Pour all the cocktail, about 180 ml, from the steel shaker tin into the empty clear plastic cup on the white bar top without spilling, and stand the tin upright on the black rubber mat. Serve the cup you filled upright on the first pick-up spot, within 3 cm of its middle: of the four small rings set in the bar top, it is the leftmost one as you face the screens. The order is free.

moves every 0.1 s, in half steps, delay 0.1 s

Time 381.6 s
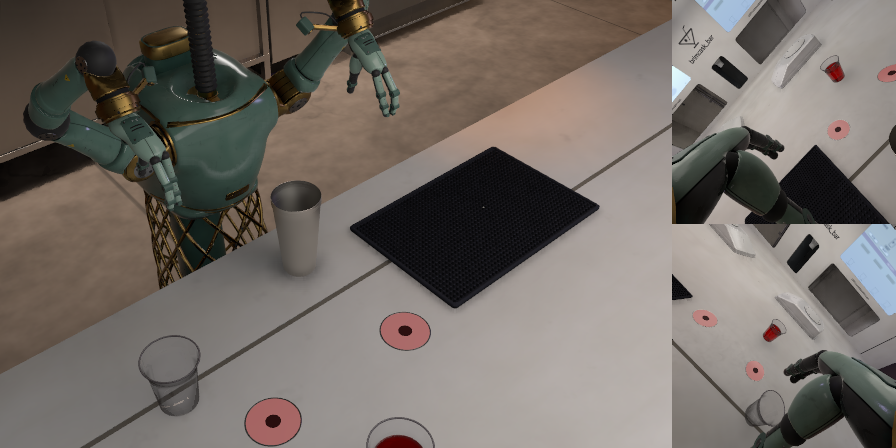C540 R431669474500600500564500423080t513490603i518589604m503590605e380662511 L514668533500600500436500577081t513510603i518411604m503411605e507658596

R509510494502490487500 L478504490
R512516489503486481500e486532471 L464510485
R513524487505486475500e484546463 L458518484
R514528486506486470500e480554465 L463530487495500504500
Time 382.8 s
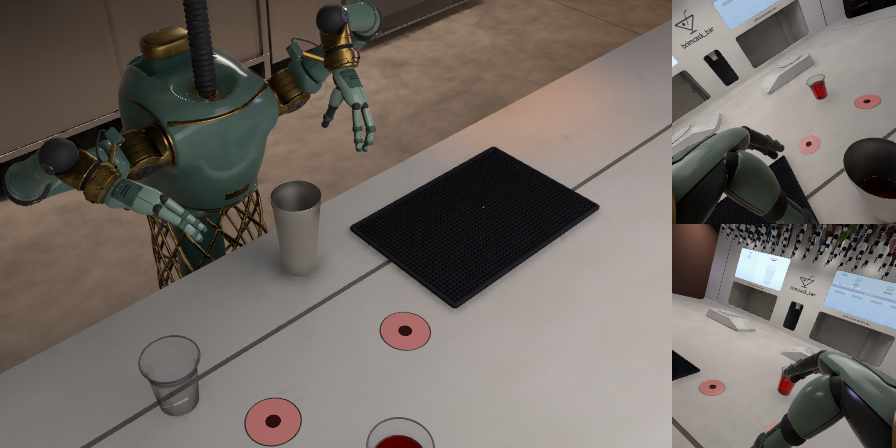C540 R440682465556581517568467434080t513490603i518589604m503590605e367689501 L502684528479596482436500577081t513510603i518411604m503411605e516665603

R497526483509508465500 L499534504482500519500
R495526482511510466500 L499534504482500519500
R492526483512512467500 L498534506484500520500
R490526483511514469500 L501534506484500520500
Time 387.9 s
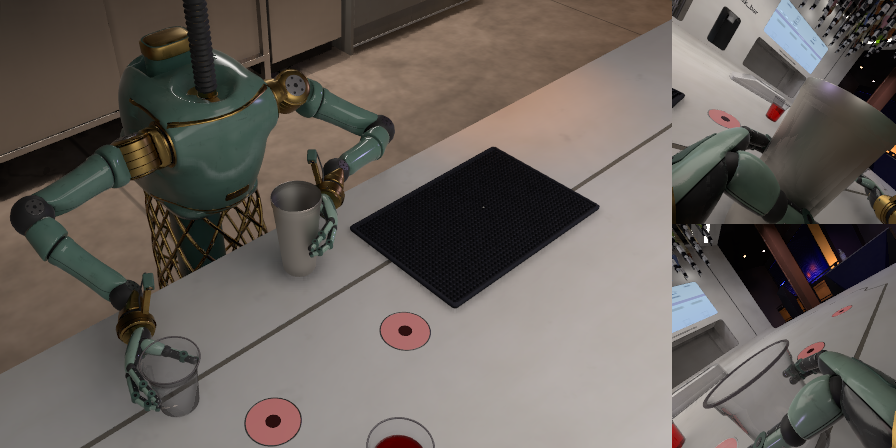C540 R434734432586517452452500412077t513495604i518583606m503585605e367703498 L481729511424514437436500577080t513508604i518416605m503415605e524732606

Rt500502500i500501500m500501500 Lt500485503i500502501m500499500
Rt500507502i500499501m500502500 Lt501470503i500509502m500500501
Rt500511502i500495501m501500500 Lt501462501i499519501m500505500
Ri500492501m500497500 Lt501469500i499523501m500510499
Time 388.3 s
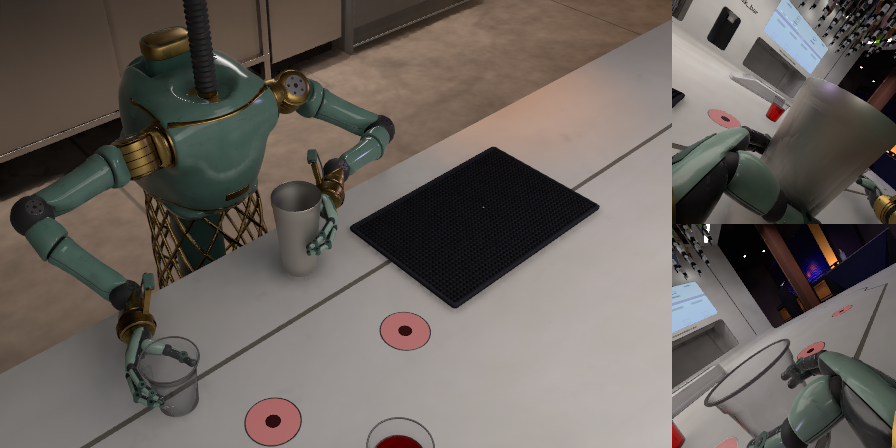C540 R434734433586517452452500412069t513498604i518581605m503580605e367703498 L481729511424514437436500577072t513503605i518418605m503419606e524732606

R502496504 L500496500500498500500i499524500m500512499
R507482507i499492501 L502484501500496500500
R515466513500498500500m500497500 L503470502500494500500t502471499
R541464521500490500500 L512464503502488497500
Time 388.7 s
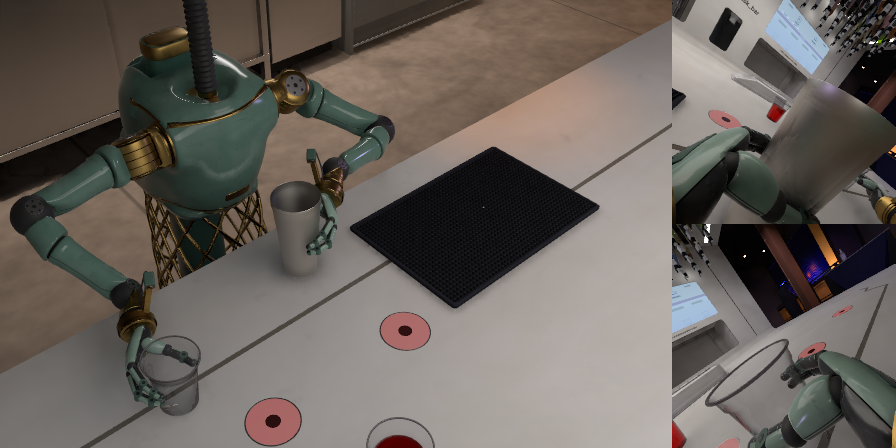C540 R435733433586517452452500412067t513500605i518579606m504579605e367703498 L481727511425514436435500576069t511502605i517420605m503420605e524731605

R566470528500484500500 L523464506506484492500
R581478533500480500500 L535468502508480488500
R586488537500476500500 L546474497510476485500
R589492536500476500500 L553478497511472483500t505470500i500520501m500509500
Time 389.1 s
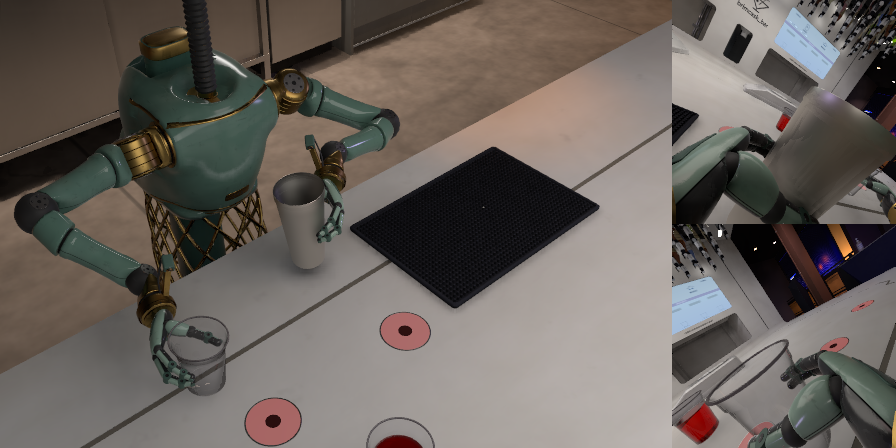C540 R448727438591517462461500408066t513500605i517579606m503578605e372698495 L486720511434521428426500568069t511502605i517421605m503420605e527725603

R589494536500476500500 L554482498512472482500
R591494540498476499500 L554486498512472479500
R593494541498478499500 L555488496512472479500
R595496538500478500500 L555488494510472478500
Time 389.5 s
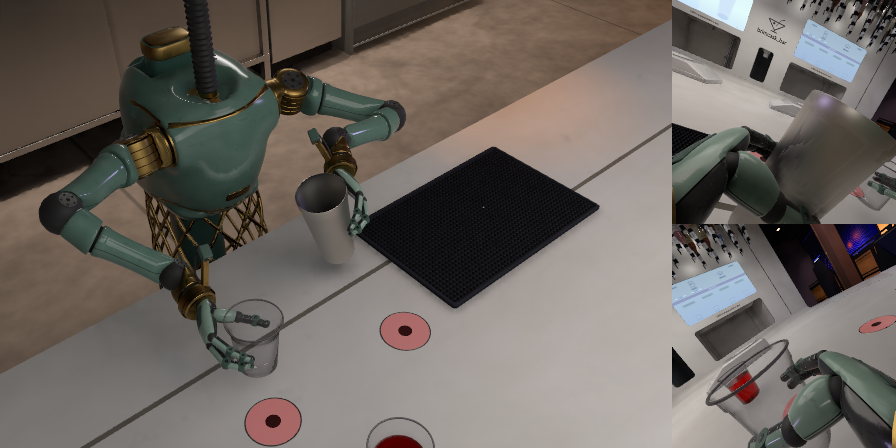C540 R469726446596517479479500402066t513500605i517579606m503578605e386694489 L499717509454536419414506551069t512502605i517420606m503420606e529718601

R595496535500476500500 L553490493508472477500
R592500535500476500500 L555492494508474477500e498496477
R589502536500478500500 L555494494507474476500
R587502535500478500500 L555492494505474475500
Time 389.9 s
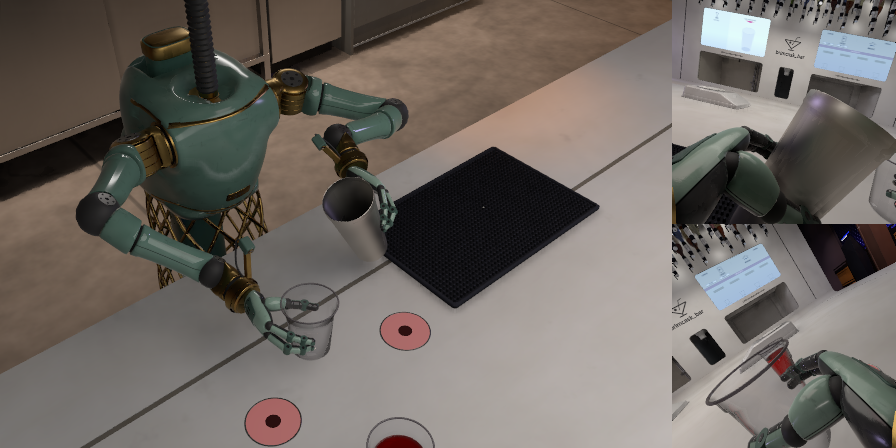C540 R491725454598517496496500400066t513500605i517579606m503578605e402693487 L513716506479549415408518533069t513502605i517420606m503421606e529715596

R587502535500476500500 L555492494506474473500
R587504535500476500500 L555494494506476473500
R589506533500478500500 L553496490505478472500
R584510533498480499500 L554496488503478471500t501470499
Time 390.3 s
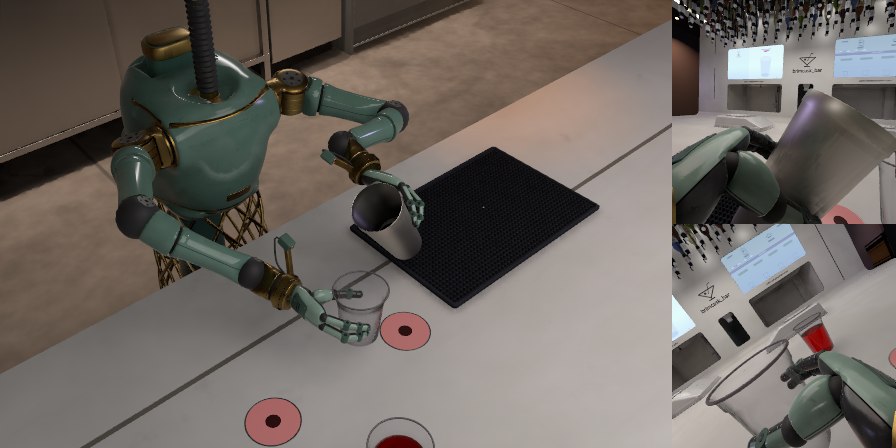C540 R511726462598517513514500401066t513500605i517579606m503578605e417696489 L527715504506554416408536517069t513502605i517420606m503421606e529714592

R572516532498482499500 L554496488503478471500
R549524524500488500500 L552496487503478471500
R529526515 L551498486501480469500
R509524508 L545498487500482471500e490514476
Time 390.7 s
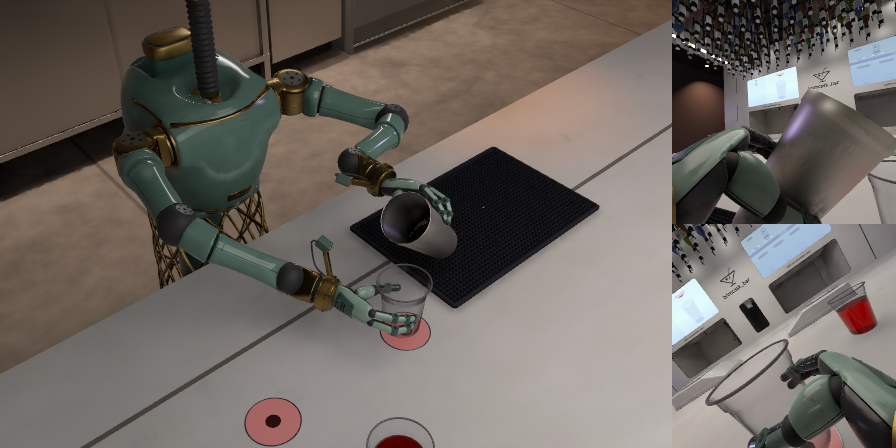C540 R528730468595517527527500404066t513500605i517579606m504578605e430706494 L540715501532552421416555503069t513502605i517420606m503421606e528713588

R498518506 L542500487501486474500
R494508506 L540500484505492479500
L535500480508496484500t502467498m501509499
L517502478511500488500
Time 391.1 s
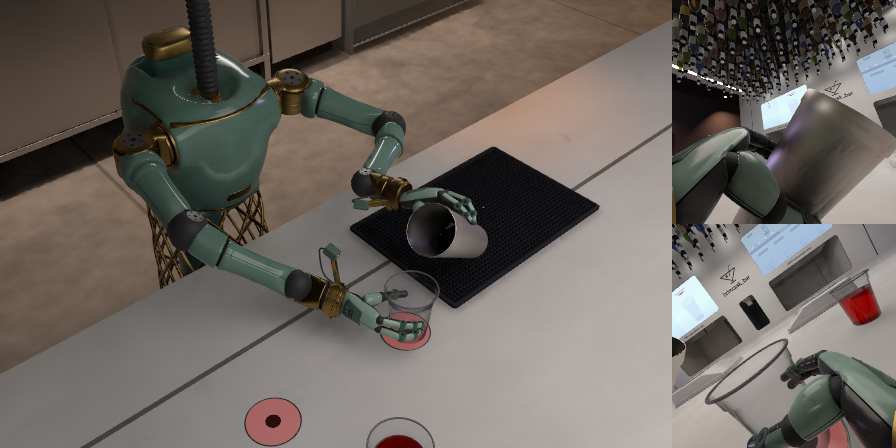C540 R530735469595516526527500404066t513500605i518579606m504578605e433710496 L552715497549546426429570496069t513503605i517420606m503421606e526715584

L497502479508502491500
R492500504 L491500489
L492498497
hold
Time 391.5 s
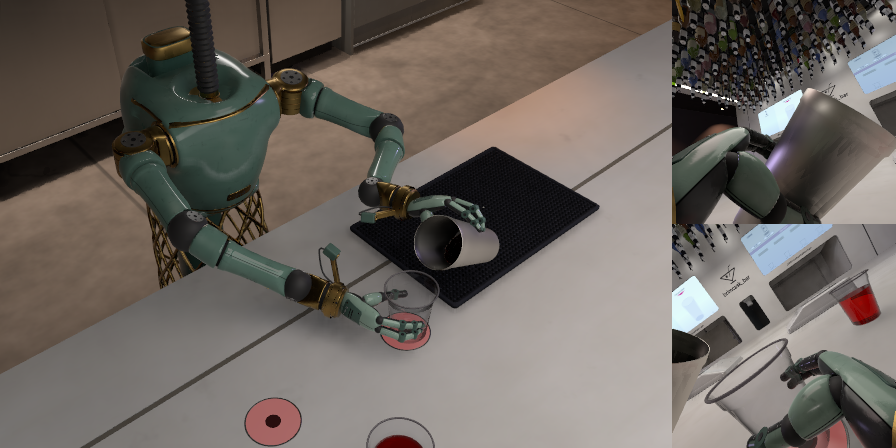C540 R530735469595516526527500404066t514500605i518579606m504578605e433710496 L554716493552546429434575500069t513502605i517420606m503421606e525714580

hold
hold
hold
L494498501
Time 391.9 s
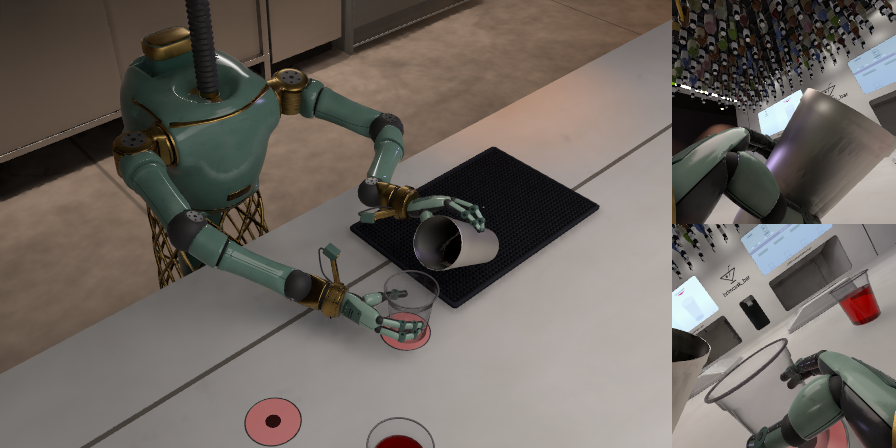C540 R530735469595516526527500404066t514500605i518579606m504578605e433710496 L554716493552546428433575500069t513502605i517420606m503421606e525714580

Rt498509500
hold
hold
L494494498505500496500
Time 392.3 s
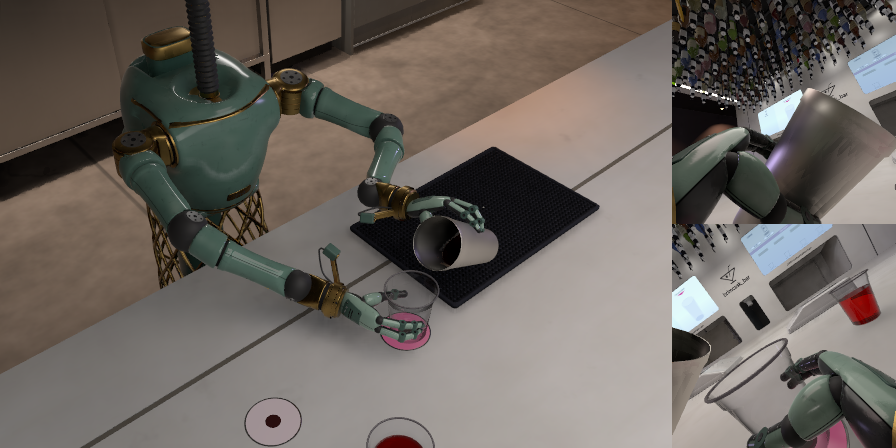C540 R530735469595516526527500404065t514500605i518579606m504578605e433710496 L554716493552546428433575500069t513502605i517420606m503421606e525714580

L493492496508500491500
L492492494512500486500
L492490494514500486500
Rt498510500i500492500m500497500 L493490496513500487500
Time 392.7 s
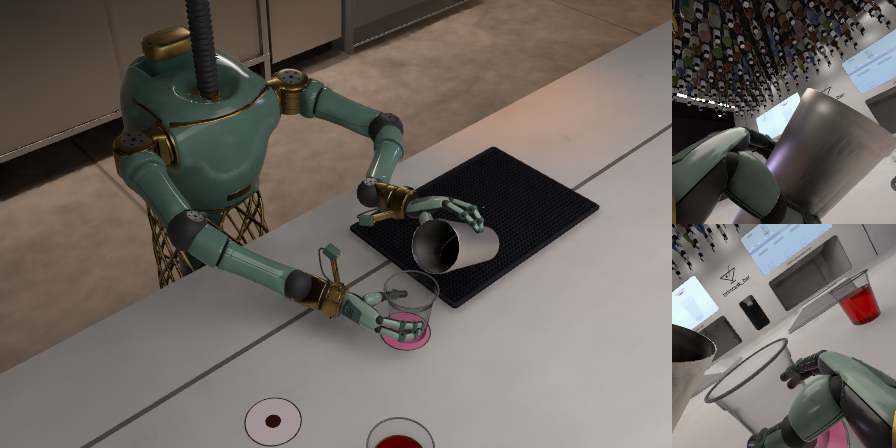C540 R530735469595516526527500404065t514500605i518579606m504578605e433710496 L553715492555547431438578504069t513502605i517420606m503421606e525713579

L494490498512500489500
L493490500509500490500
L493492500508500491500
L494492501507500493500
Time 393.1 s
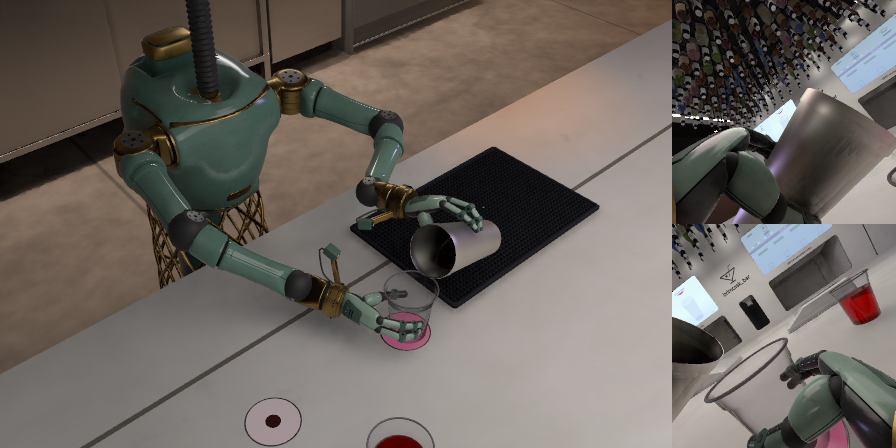C540 R530735469595516526527500404065t514500605i519578605m504578605e433710496 L553713491559549436445583511069t513502605i517420606m503421606e525711578

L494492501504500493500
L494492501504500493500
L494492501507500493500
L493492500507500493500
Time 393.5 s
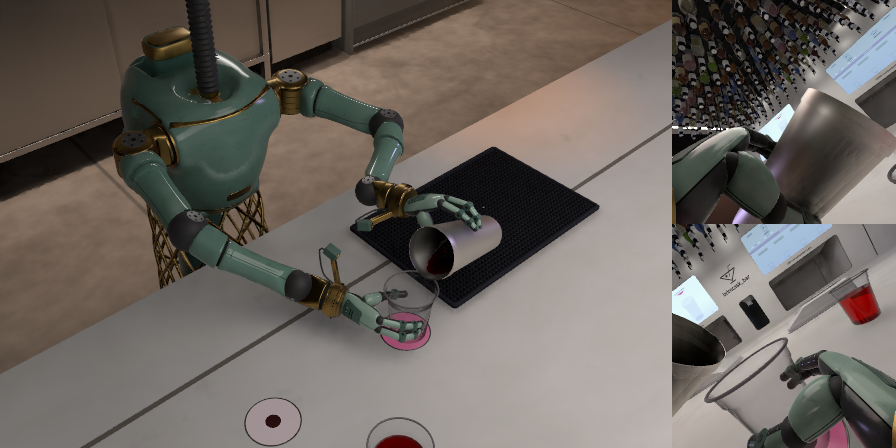C540 R530735469595517526527500404065t514501605i519578605m504578605e433710496 L553712491562548438449585515069t513502605i517420606m503421606e525710578

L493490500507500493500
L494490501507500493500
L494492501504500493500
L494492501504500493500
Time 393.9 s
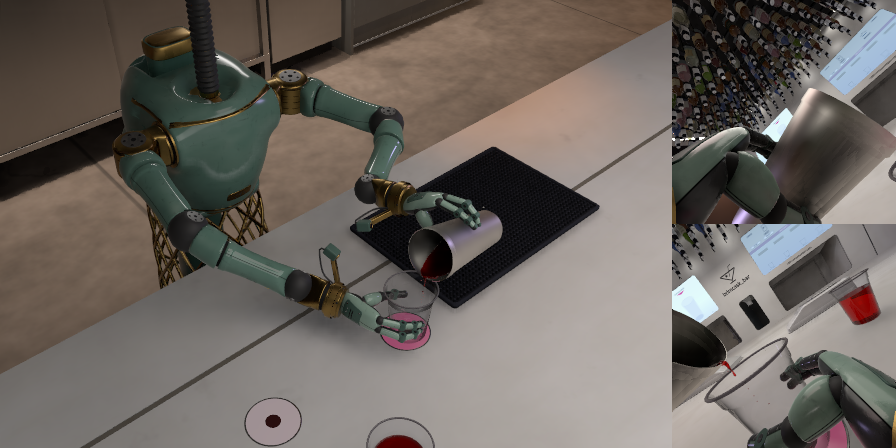C540 R530735469595517526527500404065t514501605i519578605m504578605e433710496 L552711491564549441453586520069t513502605i517420606m503421606e525708577

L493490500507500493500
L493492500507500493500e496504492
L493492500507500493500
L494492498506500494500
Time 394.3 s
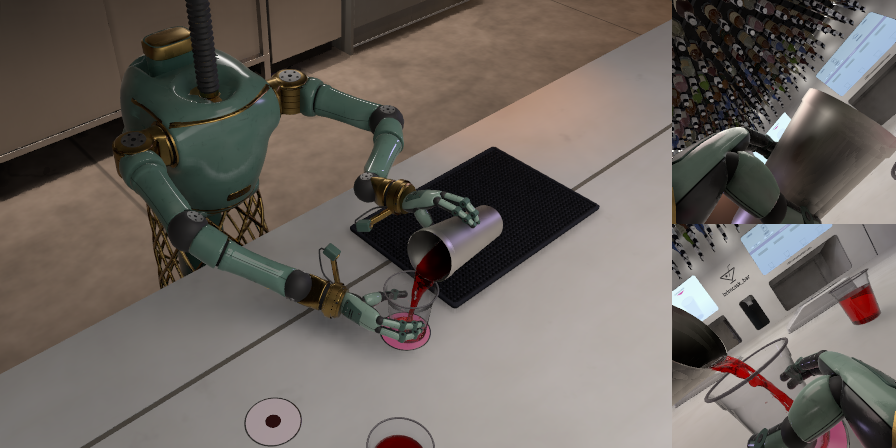C540 R530735469595517526527500404064t514501605i519578605m504578605e433710496 L552710491567548443458587524069t513502605i517420606m503421605e524707577

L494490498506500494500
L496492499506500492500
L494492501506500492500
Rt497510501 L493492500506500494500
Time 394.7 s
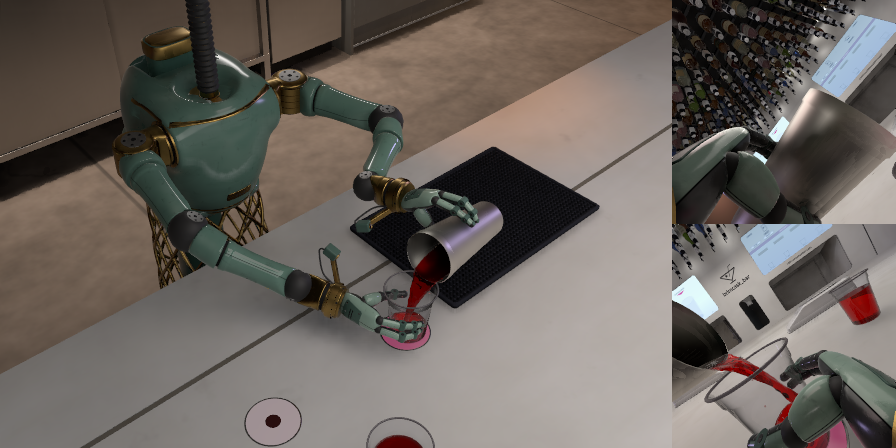C540 R530735469595517526527500404064t514501605i519578605m504578605e433710496 L552708490569547445462588528069t513502605i517420606m503421605e524706576

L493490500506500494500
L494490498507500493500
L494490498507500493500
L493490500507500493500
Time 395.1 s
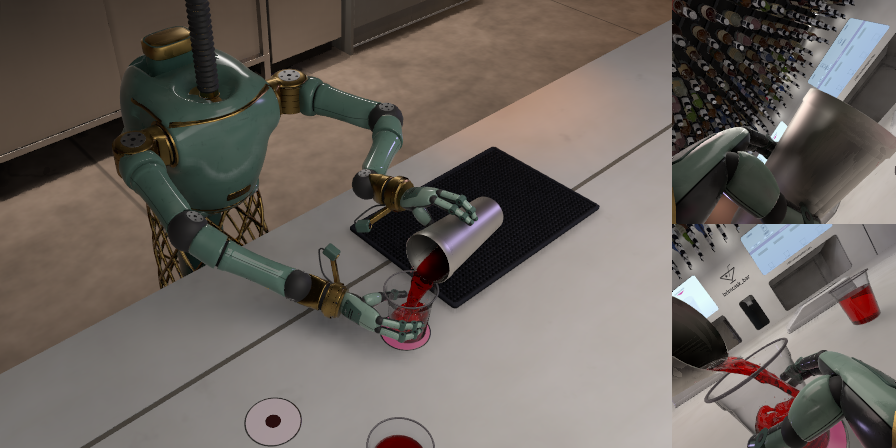C540 R530735469595516526527500404065t513501605i519578605m504578605e433710496 L551706489571547448466588533069t513502605i517420606m503421605e524705576

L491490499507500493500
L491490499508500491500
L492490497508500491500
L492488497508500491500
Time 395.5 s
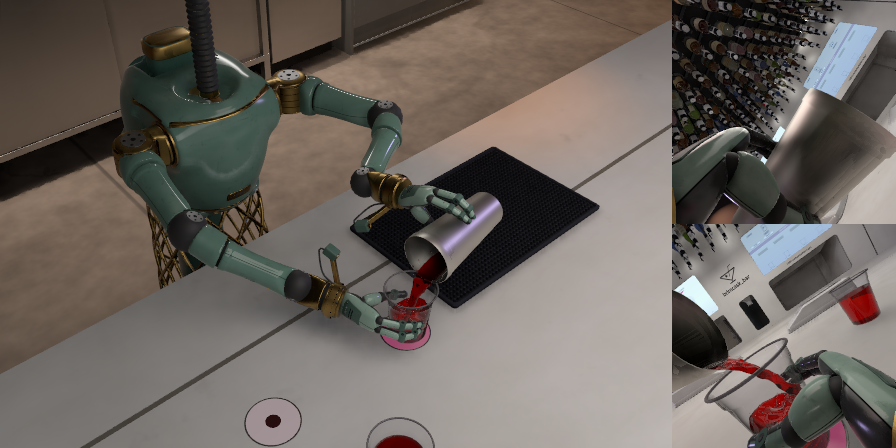C540 R530735469595516526527500404065t513501605i519578605m504578605e433710496 L550705489574546451471588538069t513502605i517420606m504421605e524703575

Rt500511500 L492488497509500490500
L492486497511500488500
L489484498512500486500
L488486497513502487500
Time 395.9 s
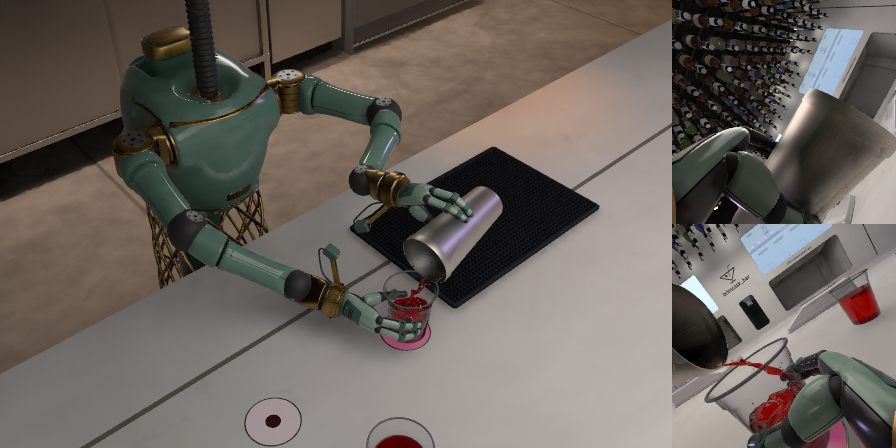C540 R530735469595517527527500404064t514501605i519578605m504578605e433710496 L550702488578543454478587545069t513502605i517420606m504421605e523701574

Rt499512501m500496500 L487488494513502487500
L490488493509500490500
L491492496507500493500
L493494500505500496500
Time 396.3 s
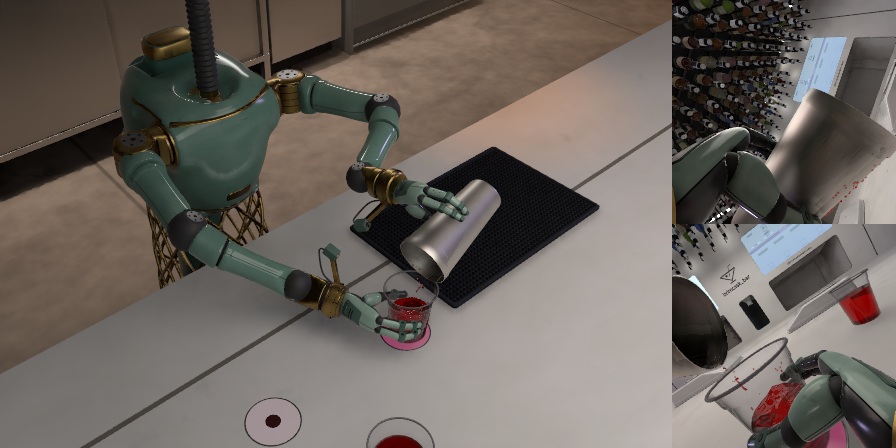C540 R530735469595517526527500404064t514501605i519578605m504578605e433710496 L548699486581540457486584553069t513502605i517420606m504421605e522698573

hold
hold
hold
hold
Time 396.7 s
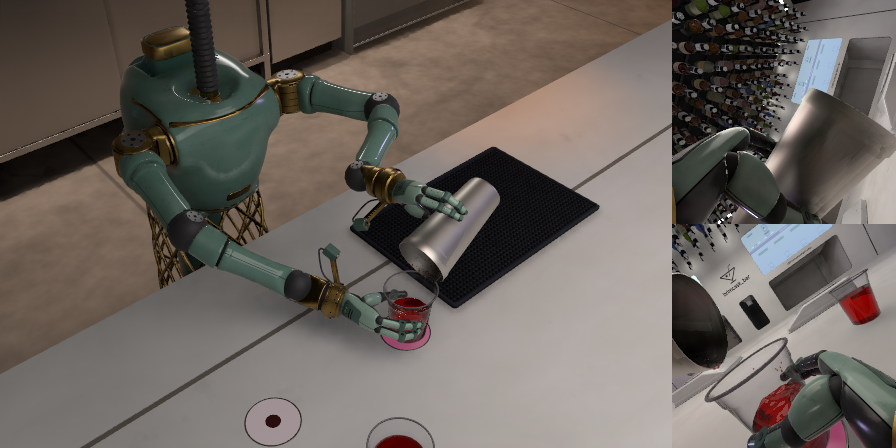C540 R530735469595517527527500404064t514501605i519578605m504578605e433710496 L547699486582539458488583555069t513502605i517420606m504421605e522697573

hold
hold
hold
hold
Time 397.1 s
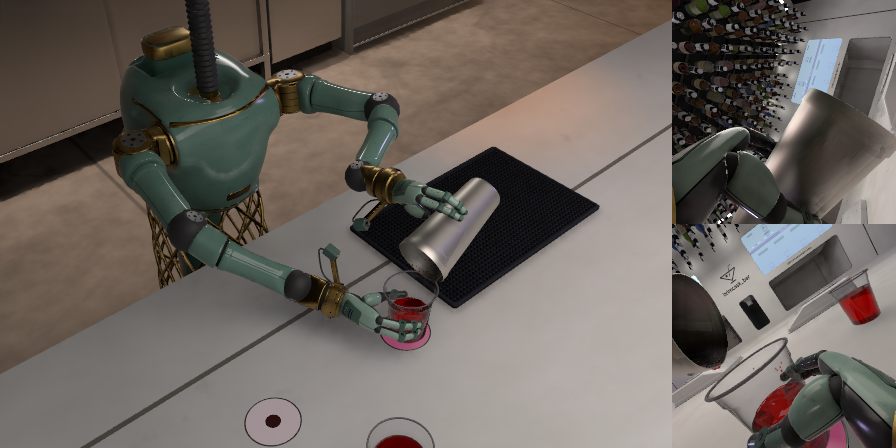C540 R530735469595517527527500404064t514501605i519578605m504578605e433710496 L547699486582540458488583555069t513502605i517420606m504421605e522697573

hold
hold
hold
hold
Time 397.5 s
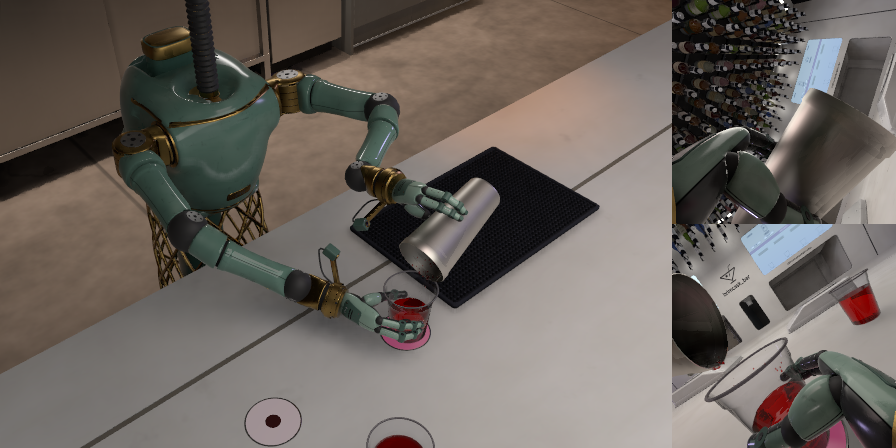C540 R530735469595517527527500404064t514501605i519578605m504578605e433710496 L547699486582540458488583555069t513502605i517420606m504421605e522697573

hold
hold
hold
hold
